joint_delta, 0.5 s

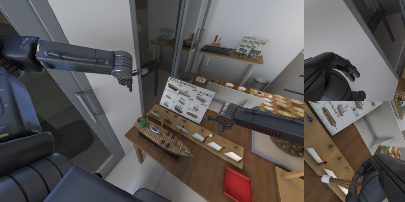R joints 95 40 -115 101 62 -77 76, 524 -221 1006, -30 -22 -93, 94 -24 -24, 0, tips 15 30 90, 16 46 91, 5 38 55, -8 35 48, -18 34 44. L joints 140 56 -135 125 71 -81 108, 490 287 1202, 8 -1 -100, -74 -67 -5, 26, tips 12 -21 104, 19 -59 106, 6 -59 105, -8 -34 55, -18 -33 50. Torso joints 842. Base. Camera 131 30 1517, 67 26 -69, 35 -94 0

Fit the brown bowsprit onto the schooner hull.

R498595466553635583600500t500503499i500497498m500500500r500500500l500500500 L501500500499501500499500t500500500r500500499l500500500 T499 B500500500
